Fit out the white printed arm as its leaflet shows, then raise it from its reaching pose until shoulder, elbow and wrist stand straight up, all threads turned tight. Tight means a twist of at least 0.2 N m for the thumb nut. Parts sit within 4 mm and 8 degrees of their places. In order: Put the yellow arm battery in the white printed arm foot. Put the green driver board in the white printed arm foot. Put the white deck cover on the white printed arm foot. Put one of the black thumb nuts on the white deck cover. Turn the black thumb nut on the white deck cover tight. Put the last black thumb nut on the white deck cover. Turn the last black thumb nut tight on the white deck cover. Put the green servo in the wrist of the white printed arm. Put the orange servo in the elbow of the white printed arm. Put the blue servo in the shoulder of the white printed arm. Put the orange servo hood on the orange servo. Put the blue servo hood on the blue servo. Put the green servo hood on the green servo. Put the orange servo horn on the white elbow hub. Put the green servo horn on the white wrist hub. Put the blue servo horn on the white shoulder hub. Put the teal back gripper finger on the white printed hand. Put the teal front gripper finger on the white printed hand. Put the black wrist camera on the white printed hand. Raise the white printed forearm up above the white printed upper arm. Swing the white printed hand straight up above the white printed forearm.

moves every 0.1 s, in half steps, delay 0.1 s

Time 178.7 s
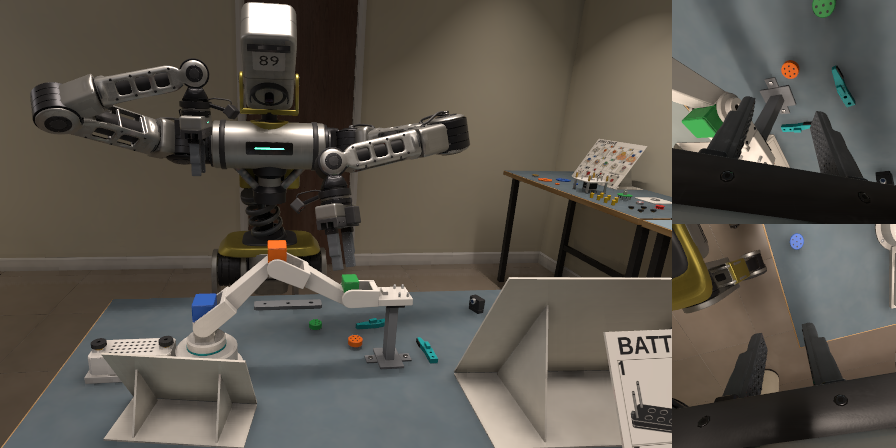C516 R419551511500600500506500400035e352516495 L504593471519592466550521584054e562523511

L505600489489544445500
L510588483492534453500
L514570480496522466500
L516548480498512482500
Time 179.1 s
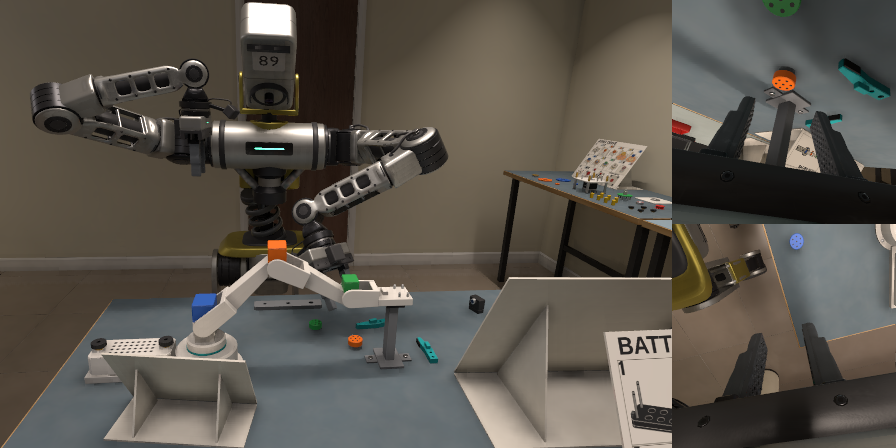C516 R419551511500600500506500400035e352516495 L505613469540577450576503565054e546531497

L514526484
L507510493
hold
hold
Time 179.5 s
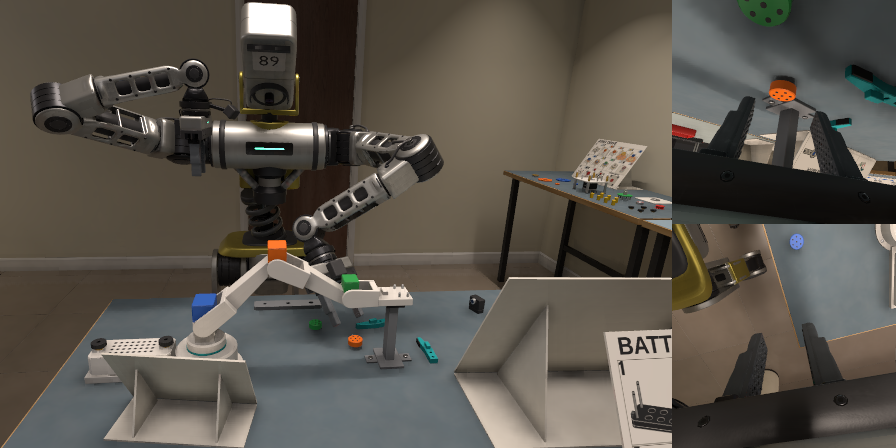C516 R420551511500600500506500400035e352516495 L508618466542575448578500562054e543535495

L508520485500498502500
L519540471
L523544471
L517534478
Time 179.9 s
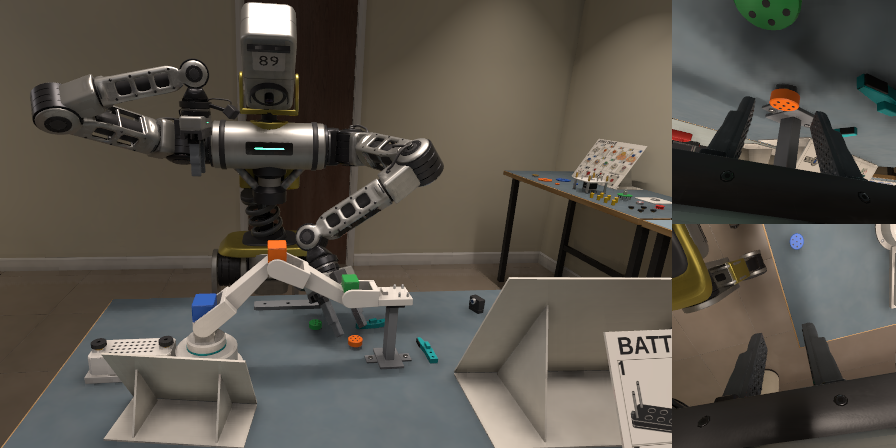C516 R419551511500600500506500400035e352516495 L510624462542575449578500563054e543538496

L511518489
L503508496
hold
hold
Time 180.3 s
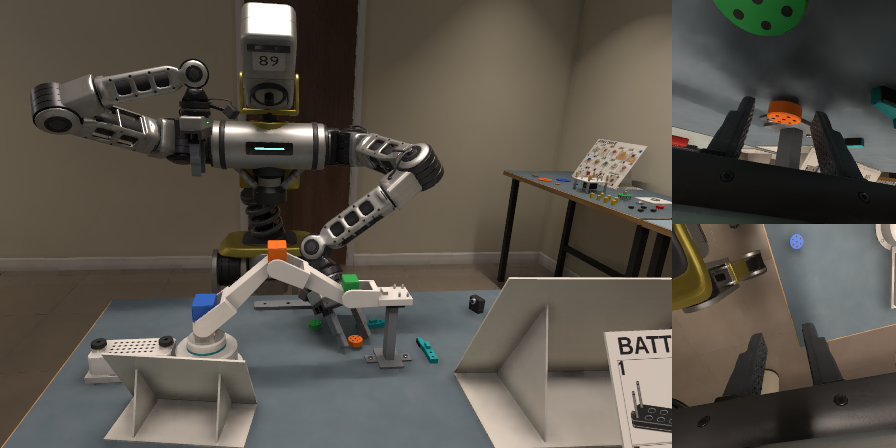C516 R419551511500600500506500400035e352516495 L512627460541575448578500563054e544540496

L500498500500498500460
L500498500500498500460
L500500500500500500460
L500500500500500500471
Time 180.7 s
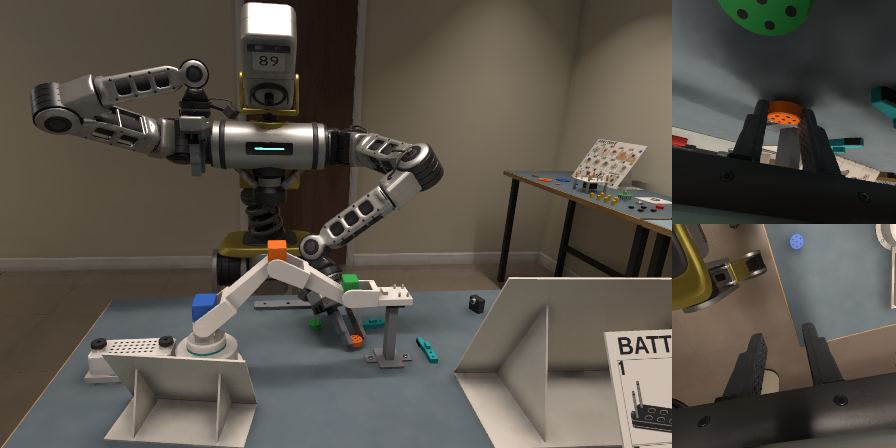C516 R419551511500600500506500400035e352516495 L512627460542575449577500563029e544540496

hold
hold
L486476514499498504500
L469452526495494511500
L453438526486478534500
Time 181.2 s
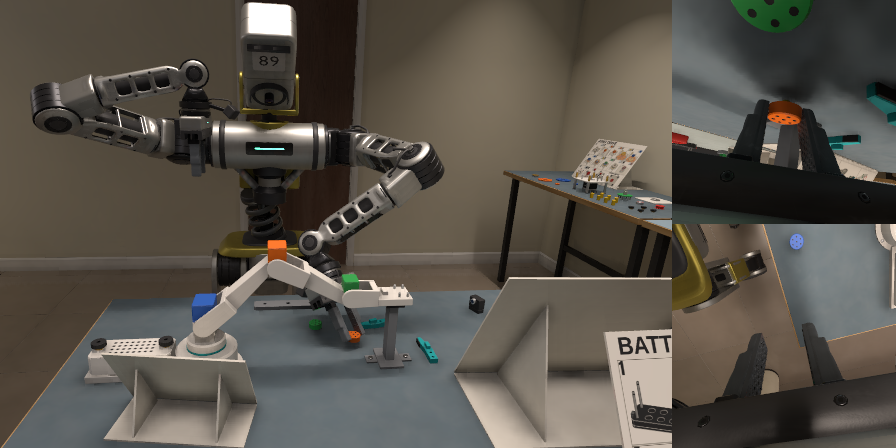C516 R420551511500600500506500400035e352516495 L510624462540576448577503564029e544539496

L443436515477460557500
L443438509476450567500
L444440507479446571500
L444440505481444571500e531504520
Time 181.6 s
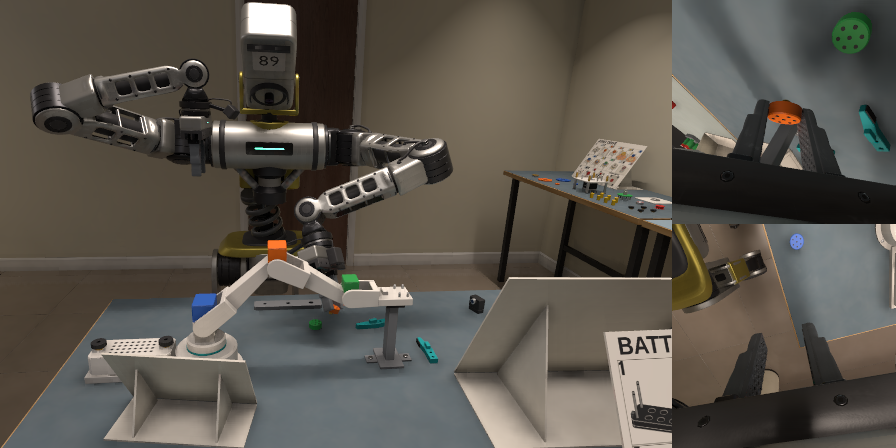C516 R420551511500600500506500400035e352516495 L498610466523581447545540580029e550537499

L446440505485442570500
L448440504487440570500
L450442504489438570500
L454446502490436568500
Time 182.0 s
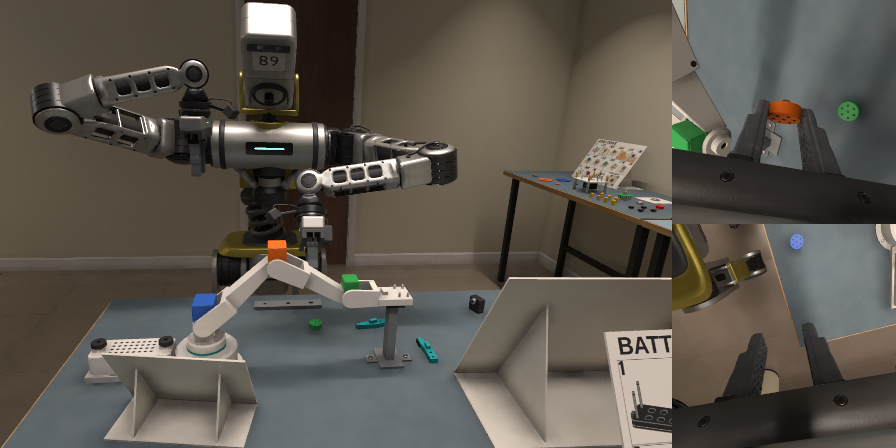C516 R419551511500600500506500400035e352516495 L486597467503583444481556581029e555539503

L458450499490436568500
L461456497490436568500e492522497
L467460496490434568500
L471466494493436569500
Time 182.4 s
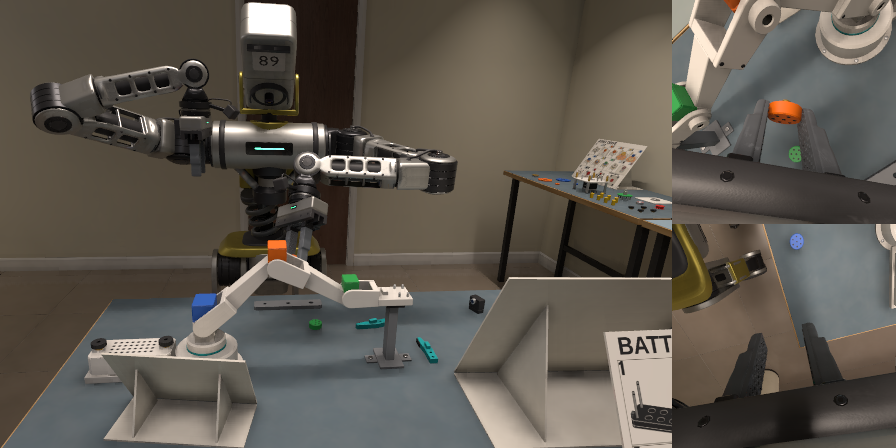C516 R419551511500600500506500400035e352516495 L477586467491577437423535554029e555544503

L474472489493438569500
L476478485491438572500
L478480483491442570500
L484484482494452563500
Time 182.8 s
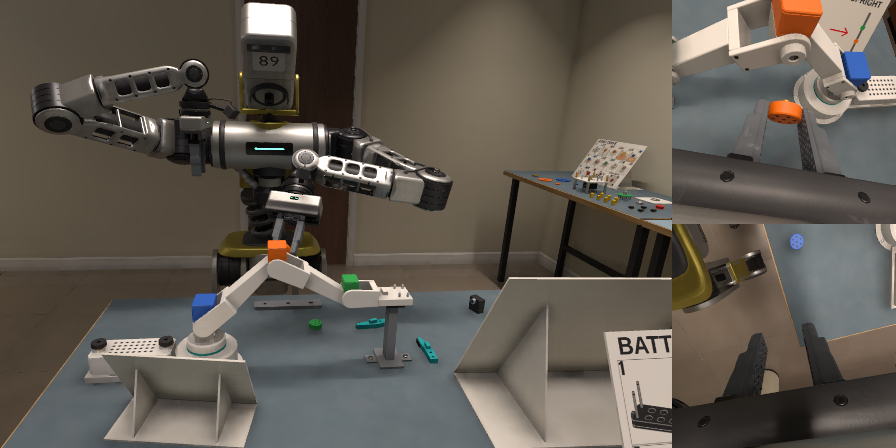C516 R419551511500600500506500400035e352516495 L472580464484567427401488511029e552554503

L489490479496464551500
L497496472498478531500
L502498468e502500502
L503500479498498502500e502492500
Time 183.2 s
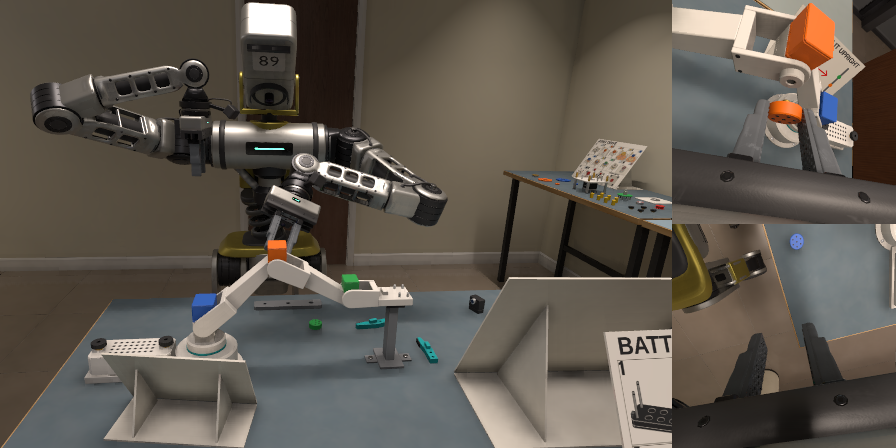C516 R419551511500600500506500400035e352516495 L470578459482560422410458489029e550563504

L501500494
L500500500
hold
hold
L500500496500502500500
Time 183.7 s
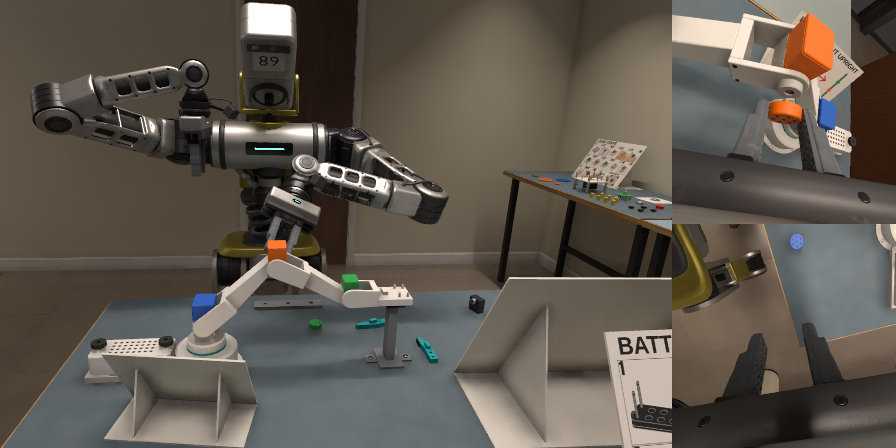C516 R419551511500600500506500400035e352516495 L470578457482560422410458489029e551562504

L499500490
L499500488
L499500488
L501500490
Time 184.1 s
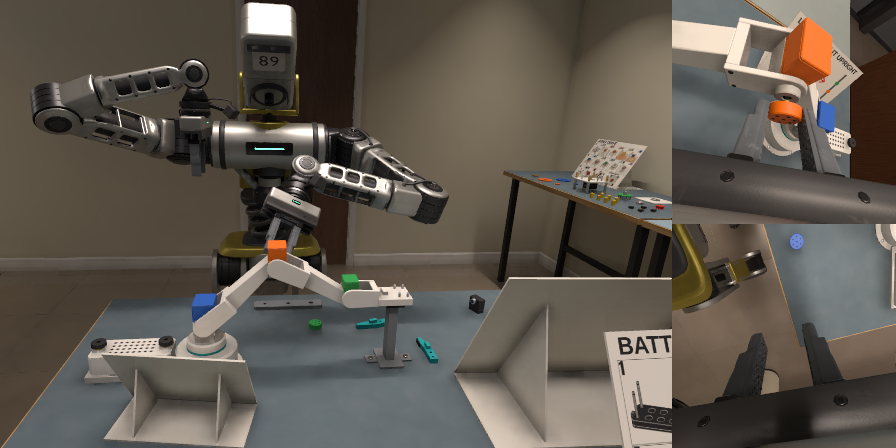C516 R419551511500600500506500400035e352516495 L470578455481560422410458490029e551562504

L501500490
L500500488
L500500486
L502500488500500500500
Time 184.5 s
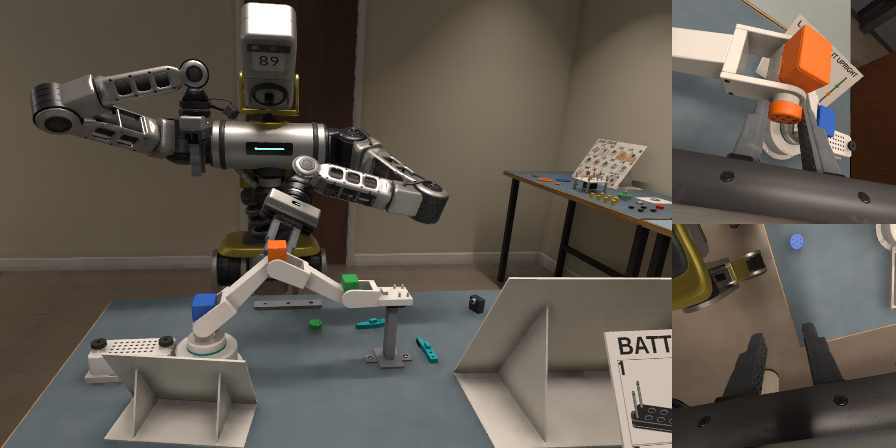C516 R420551511500600500506500400035e352516495 L470578453481560422410458490029e551562504

L502500484
L503500479
L503498475
L500500496
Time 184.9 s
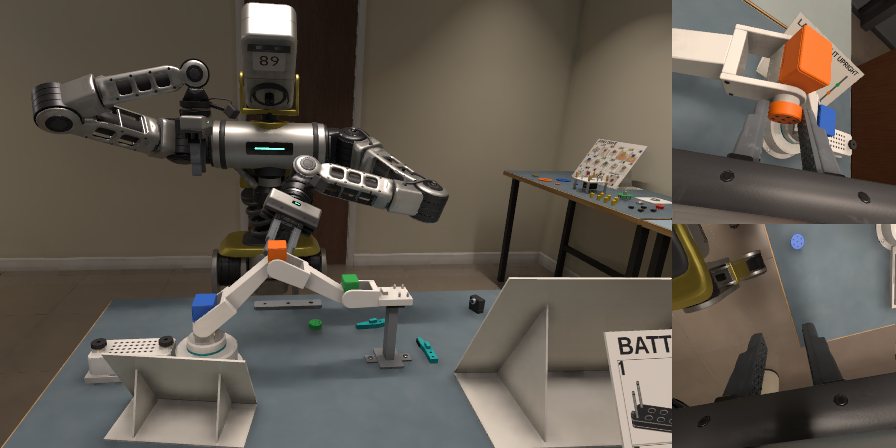C516 R420551511500600499506499400035e352516495 L470578453480561423410458490029e551561504

L500500496498498500500
hold
L500500496
hold
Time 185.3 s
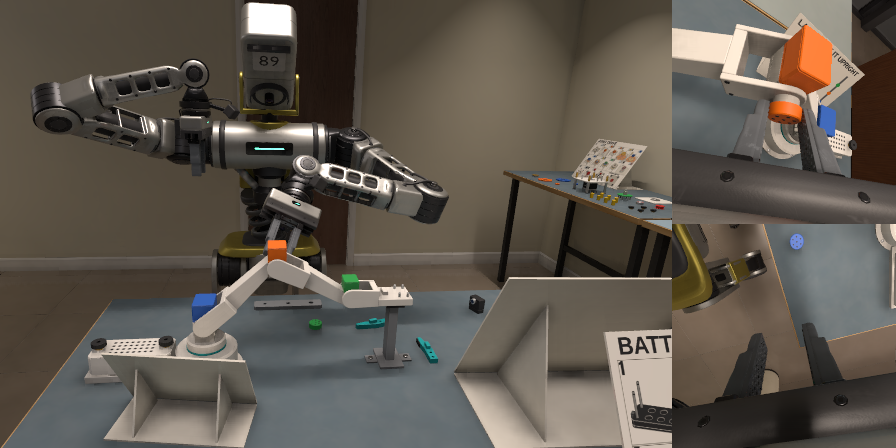C516 R420551511500600500506500400035e352516495 L470578453481561423410458490029e551562504

hold
L500500498
L500498500
L500498502
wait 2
L498498502498500500518
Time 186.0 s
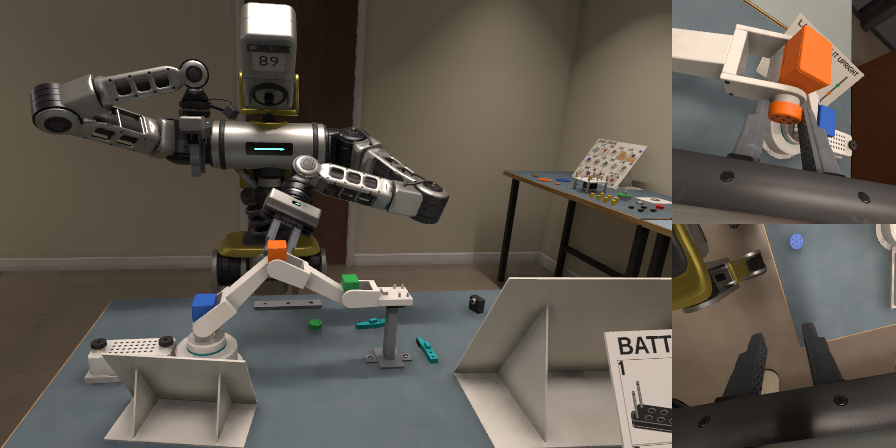C516 R419551511500600500506500400035e352516495 L470578453481561423410458490029e551562504

hold
L500500502
hold
L505496511502500498500
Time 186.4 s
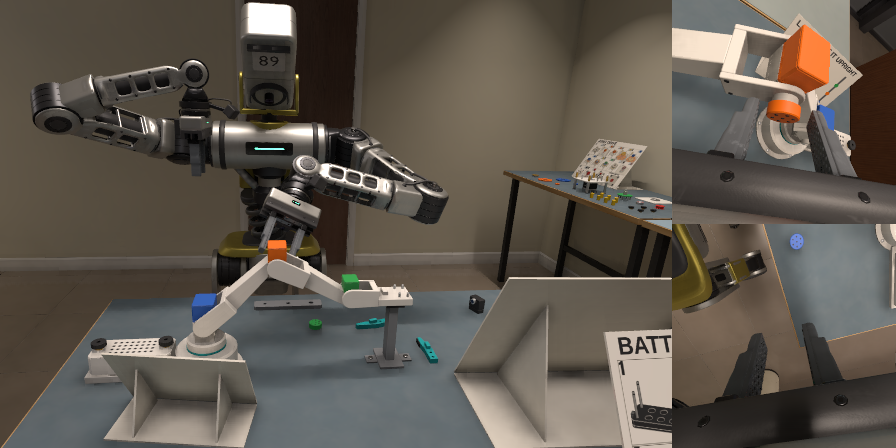C516 R419551511500600500506500400035e352516495 L470578453481560422410458490047e551562504

L512482535503504496500
L529496555508520487506
L551534566517542472500
L561568567517560462500
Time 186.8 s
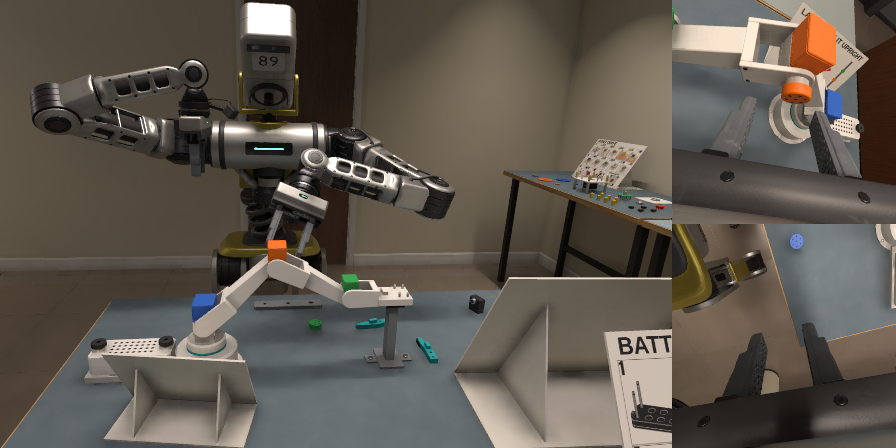C516 R419551511500600500506500400035e352516495 L474578462478565427406465498053e555560507

L560588563513572462500
L554600558510576465500e571480598
L549606552506578467500e548480581
L542604543504574471500
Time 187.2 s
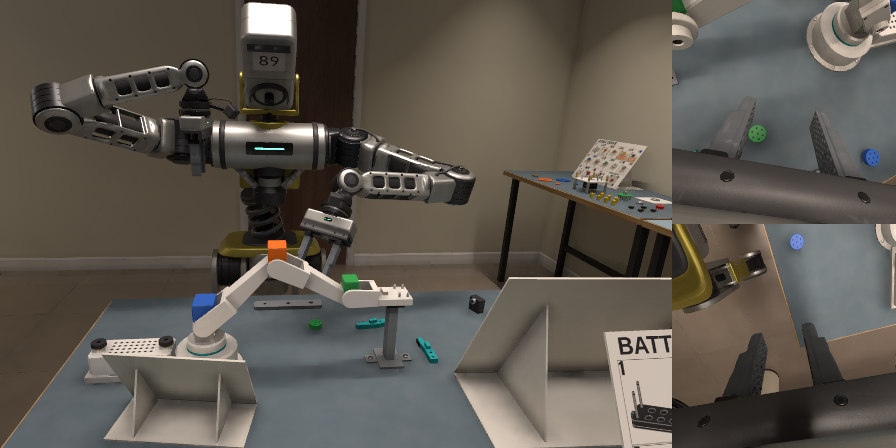C516 R420551511500600500506500400035e352516495 L487597475465578449412490546053e573555526

L533596534507564475500
L519578520506544481500
L500556502503522492500
L491532493
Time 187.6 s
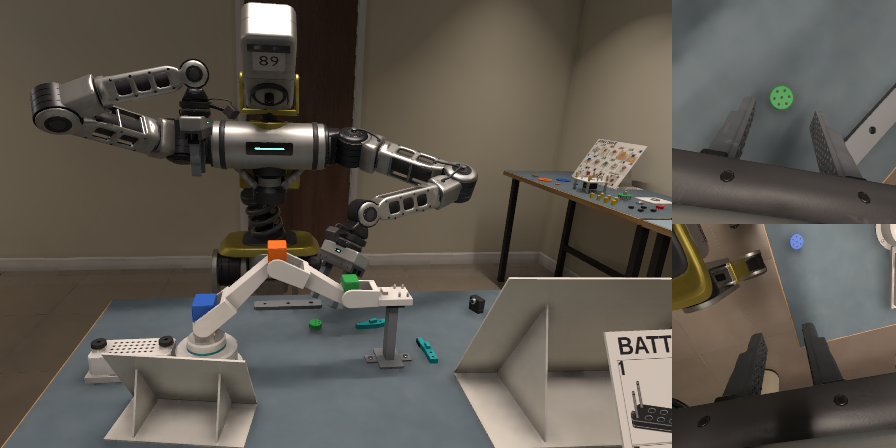C516 R419551511500600500506500400035e352516495 L493616481461586467436500577053e576555533

L495512495
hold
L500500500
hold
L496510497
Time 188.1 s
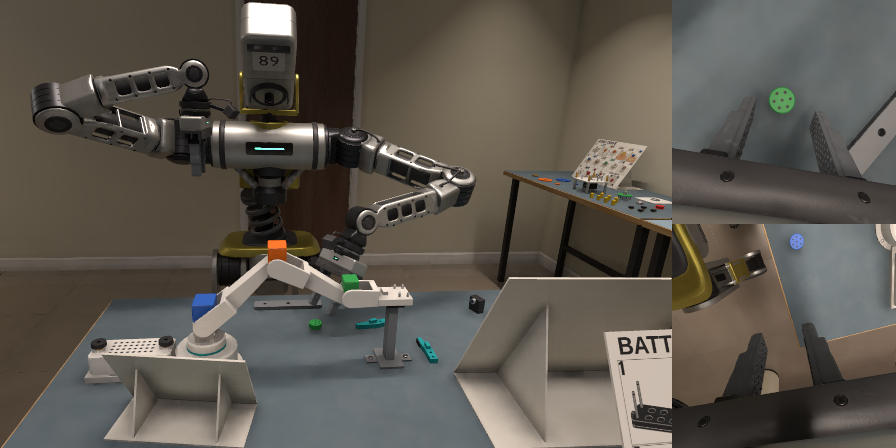C516 R419551511500600500506500400035e352516495 L492619480461586468437500577053e575557532

L491526489500500498500
L488536485
L488536485
L491524491
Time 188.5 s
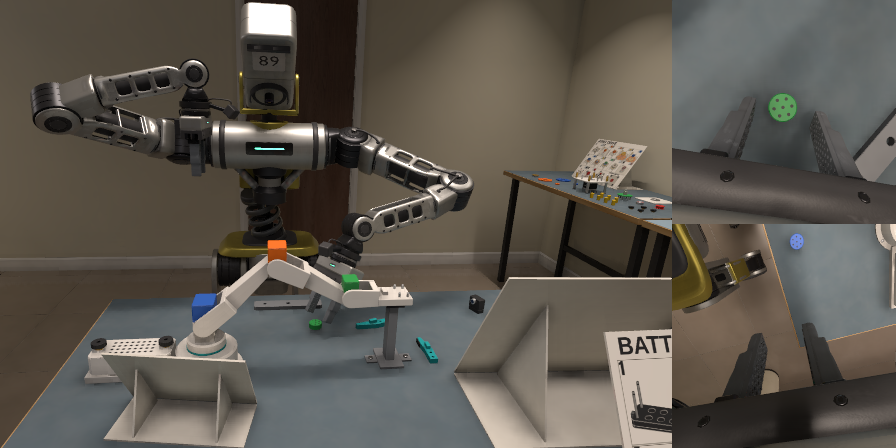C516 R419551511500600500506500400035e352516495 L490624478461586468437501578053e573560529

L496512497
L498504498
hold
hold
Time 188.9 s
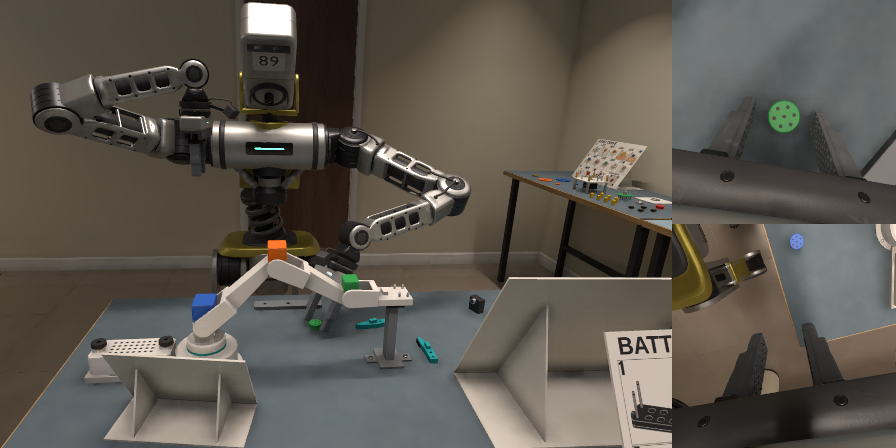C516 R419551511500600500506500400035e352516495 L489627477461586468437501577053e571562528

L500500500500500500460
L500500500500500500460
L500500500500500500460
L500498500500500500490
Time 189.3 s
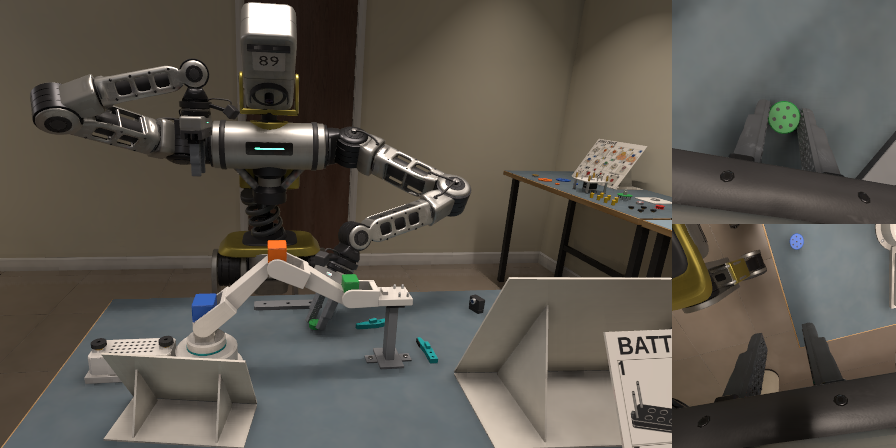C516 R419551511500600500506500400035e352516495 L489627477461586468437501577028e571562528

L500498500500500500490
L500500500500500500490
hold
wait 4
L511472509
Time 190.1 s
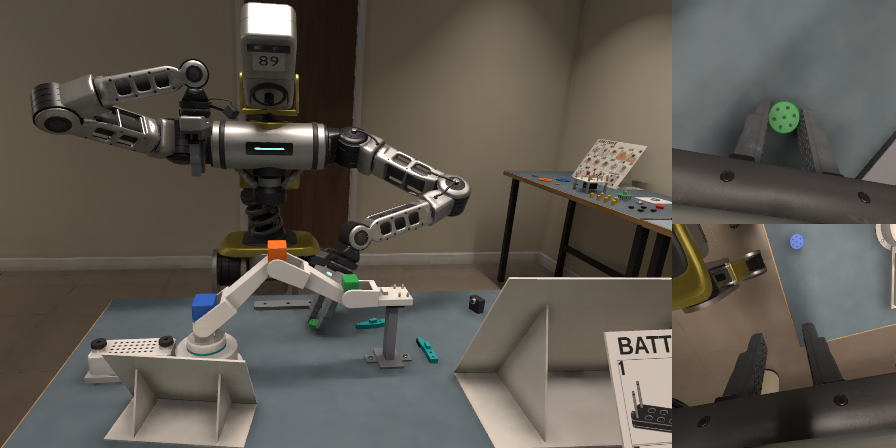C516 R419551511500600500506500400035e352516495 L489627477461586468437501577028e571562528

L520444518500502504500e525460525
L518424514497514521500
L508416503490528535500
L505424495480532537500
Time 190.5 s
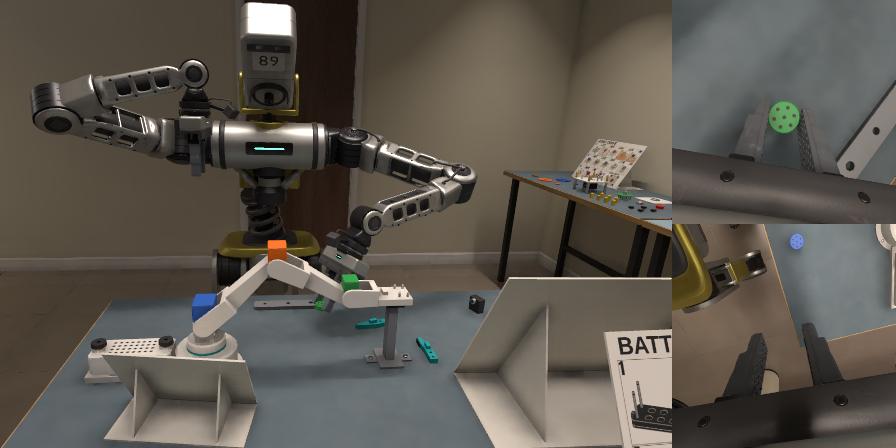C516 R419551511500600500506500400035e352516495 L492615479451582469443496582028e576555533

L505442491468530532500
L505456491459528527500
L511470495449522514500
L514482500440516503500
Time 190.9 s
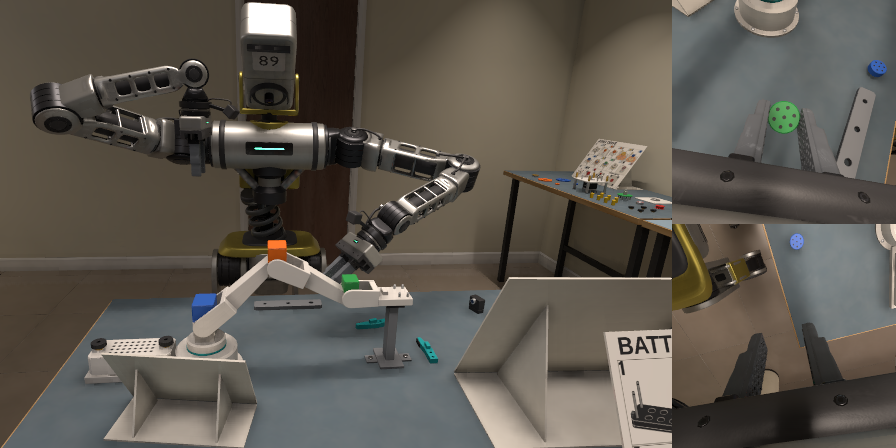C516 R419551511500600500506500400035e352516495 L493603477428560465462507592028e581551545

L515490504439510496500
L517496504442504489500
L517498504444500485500
L515500504441496481500
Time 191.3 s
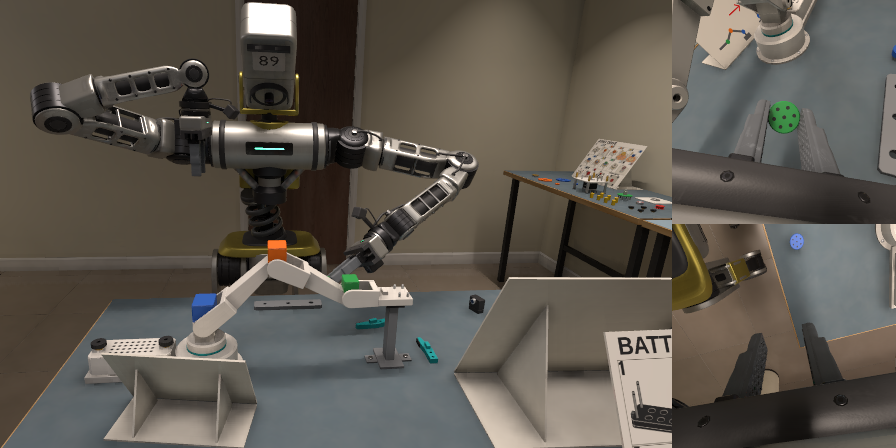C516 R419551511500600500506500400035e352516495 L497601478428543446468548582028e583550555

L517500504438494475500
L516494500436488470500
L517490494435482464500
L512482484435478462500
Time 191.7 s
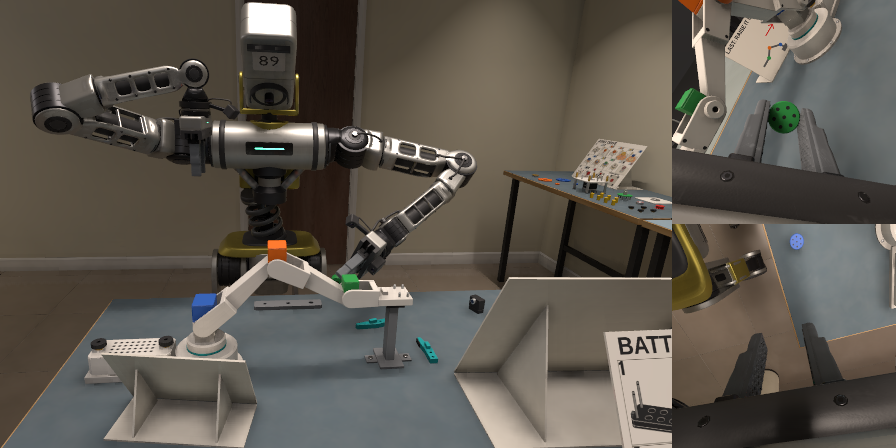C516 R419551511500600500506500400035e352516495 L501600478439526425477584548028e583550559

L510472468437474462500
L508468451447474466500
L506474437465480476500
L506482435480488486500
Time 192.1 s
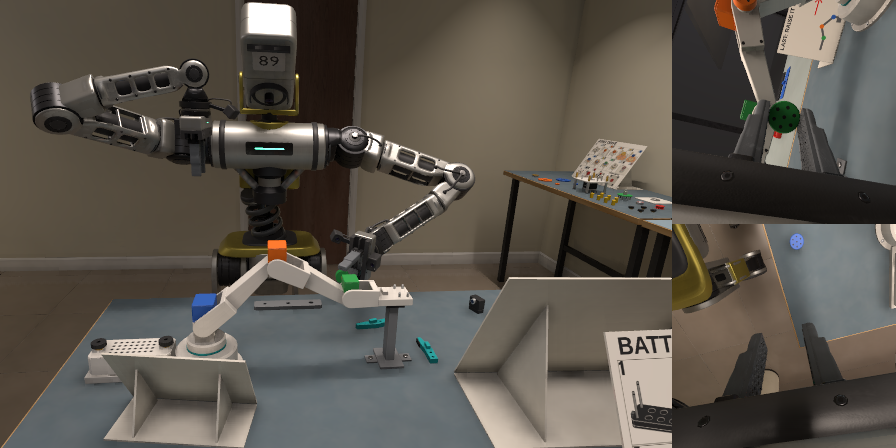C516 R419551511500600500506500400035e352516495 L502595470457504410496600506028e581558554

L507490447
L506496465
hold
hold
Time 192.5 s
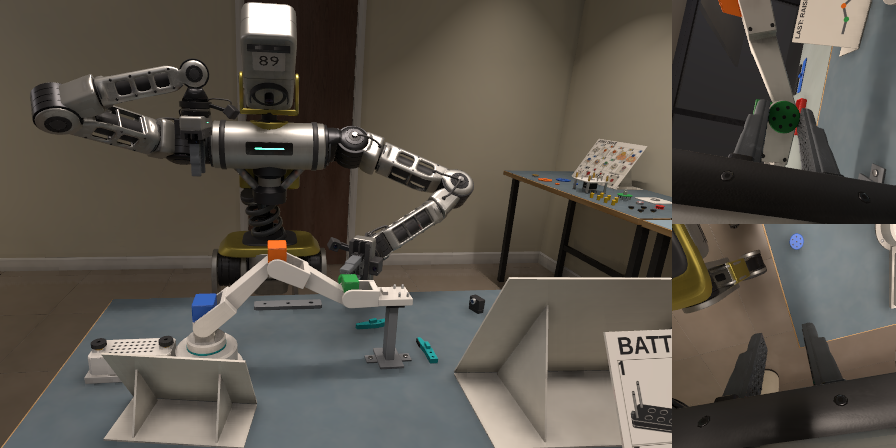C516 R419551511500600500506500400035e352516495 L504593460461500408499600500028e579562548

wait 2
L500502500
L500502496
L501504492498500500500
L501504490
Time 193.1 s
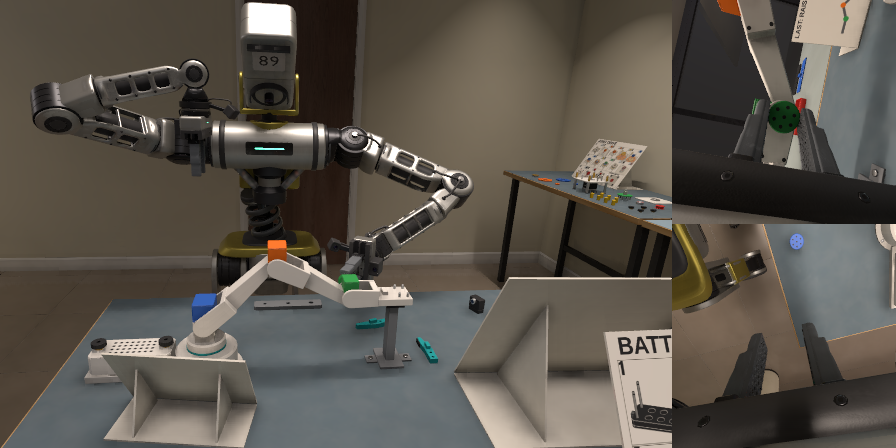C516 R419551511500600500506500400035e352516495 L504594460461500408499600501028e579562547

L501502490
L500500488
L502500488
L502500488
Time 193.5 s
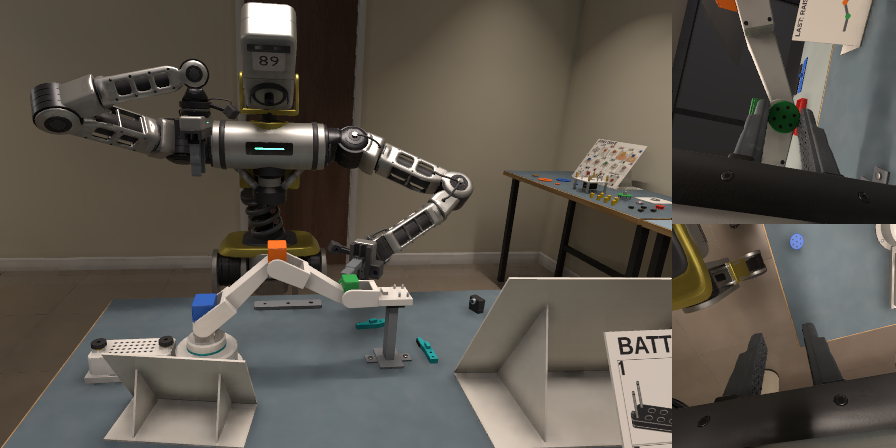C516 R419551511500600500506500400035e352516495 L504594458461499408499600500028e578563546

L504500485
L504502483
L502502486e499496488
L504502481
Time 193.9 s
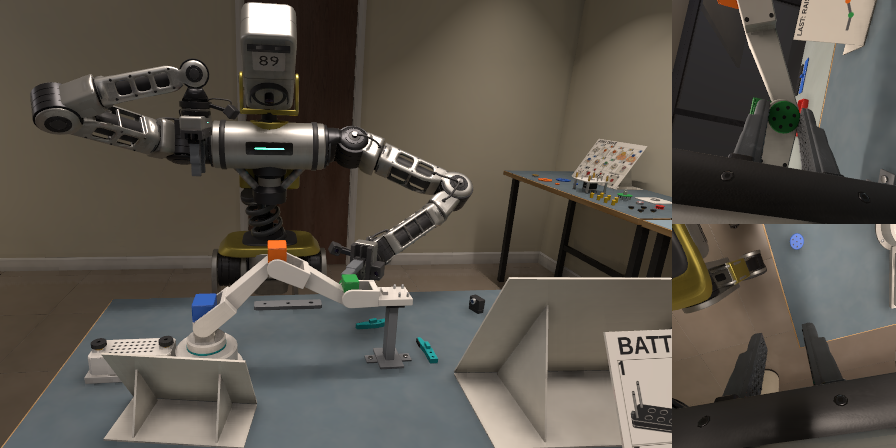C516 R419551511500600500506500400035e352516495 L504594456460499408499600499028e578564545

L505502477
L500502496
L502502498
hold
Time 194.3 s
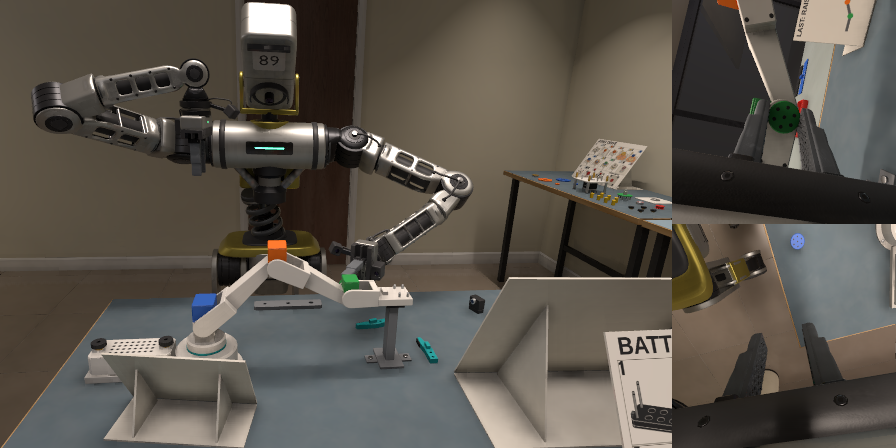C516 R419551511500600499506499400035e352516495 L504594456460499408499600499028e578563545

hold
hold
hold
L500502500
L500502504
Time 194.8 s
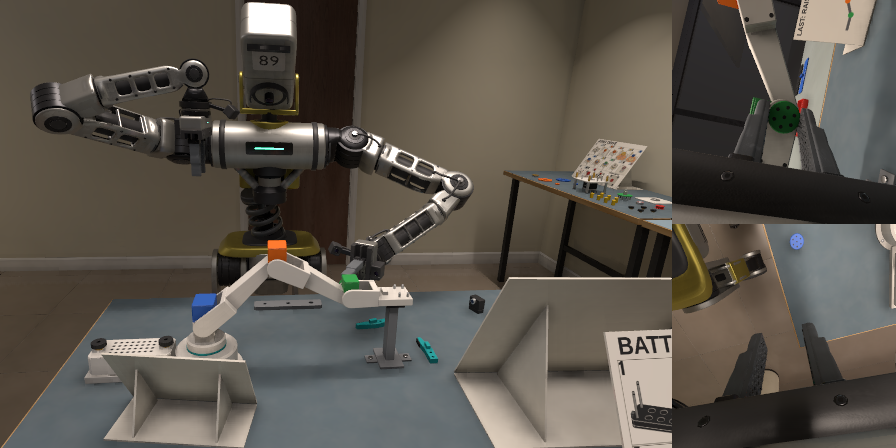C516 R419551511500600500506500400035e352516495 L504594456460499408499600499028e578563545

hold
hold
hold
L500500500500500500500
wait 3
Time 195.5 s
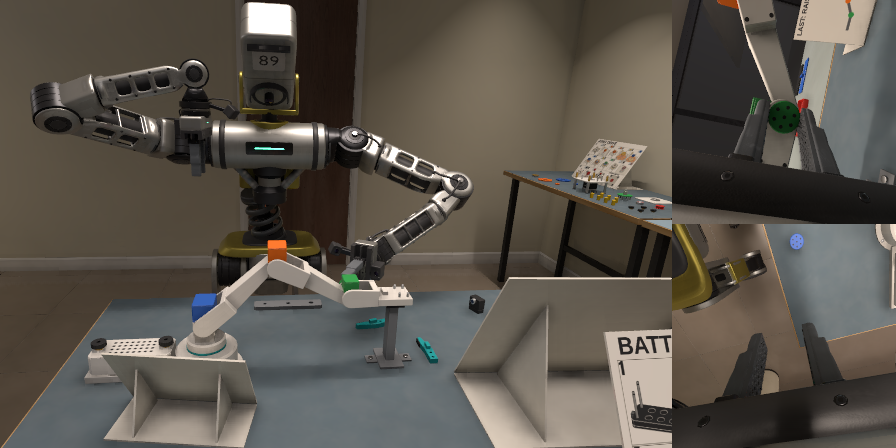C516 R419551511500600500506500400035e352516495 L504594456460499408499600499028e578563545

L500500502500500500518
hold
hold
hold
L499502510502500500500
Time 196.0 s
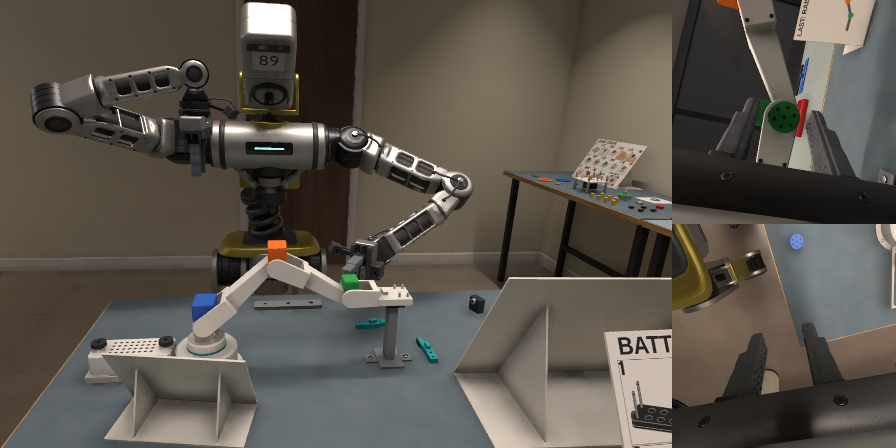C516 R419551511500600500506500400035e352516495 L504594456460499408499600499046e578563545

L499504536508502503500
L483512561521508509511
L446522569541516519500
L412530568558520527500
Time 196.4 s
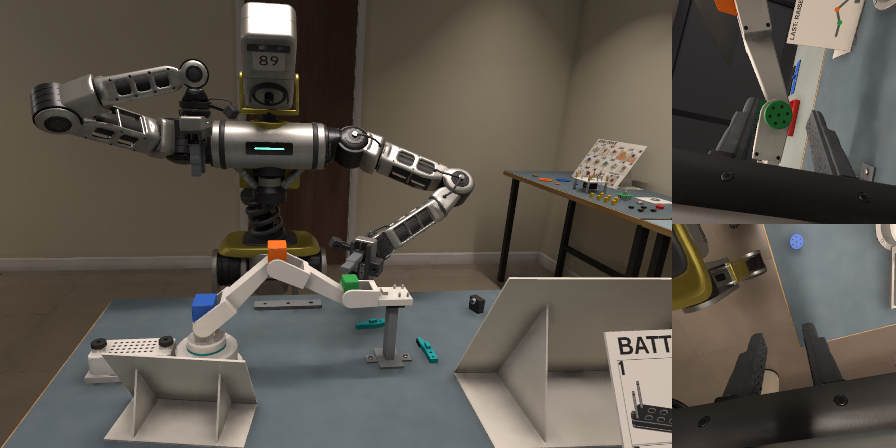C516 R419551511500600500506500400035e352516495 L503595463458505409496600507047e580560549

L399536563566520528500
L399540559569518524500e488496437
L402542557573516519500e478484408
L406542556574514511500e461468382
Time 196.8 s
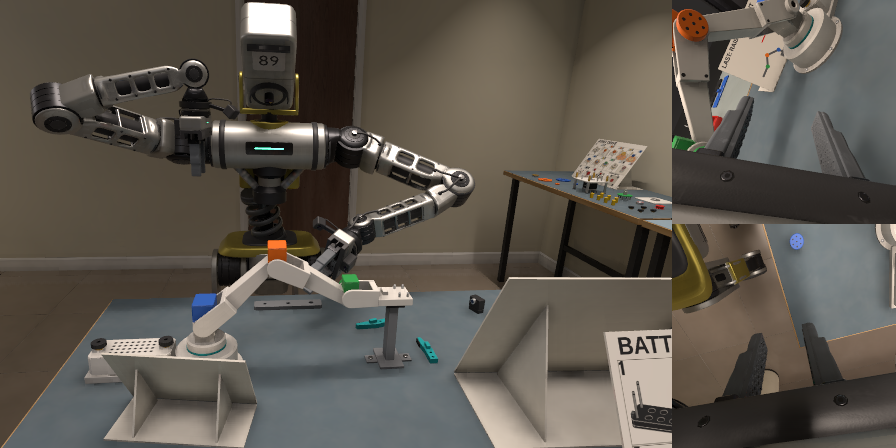C516 R419551511500600500506500400035e352516495 L483602477443535426483583552057e578560542

L408542556575508503500e445460366
L410538556574502495500
L409534560573498487500
L411528562568496481500
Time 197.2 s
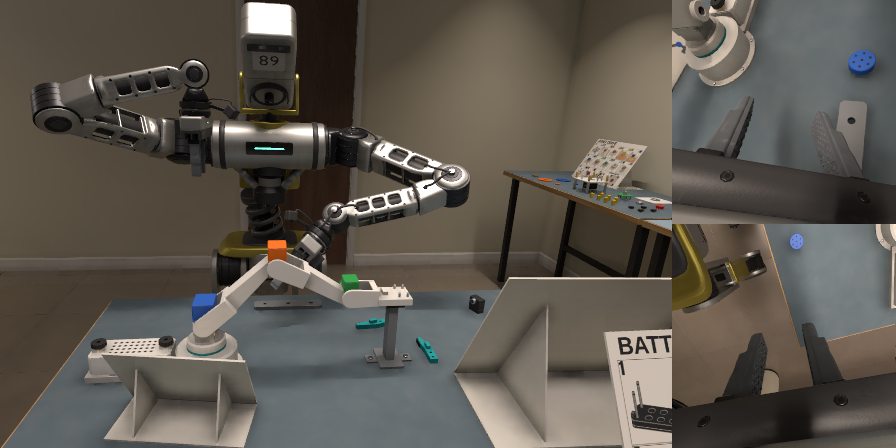C516 R419551511499600500506500400035e352516495 L463611490437565457485543589057e566554516

L418524555560496480500
L433522541546496482500
L454526522527496489500
L475526507510498497500
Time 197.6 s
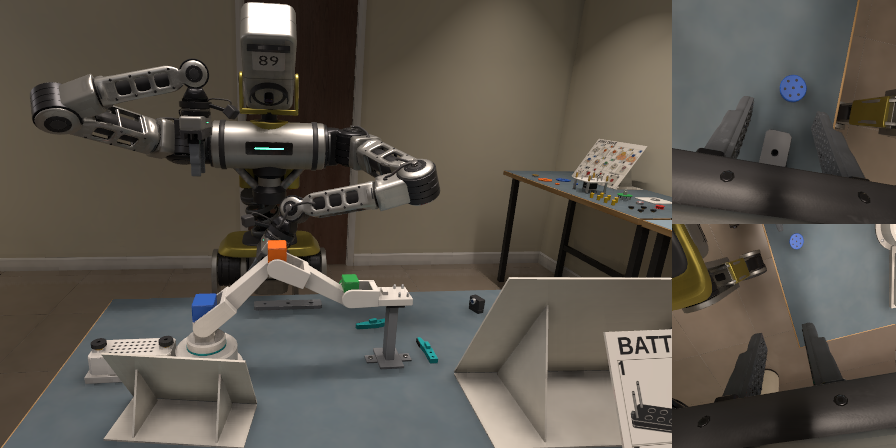C516 R419551511500600500506500400035e352516495 L446616501449585489485504599057e541548495

L490516501
L498504500
hold
hold
L489516495
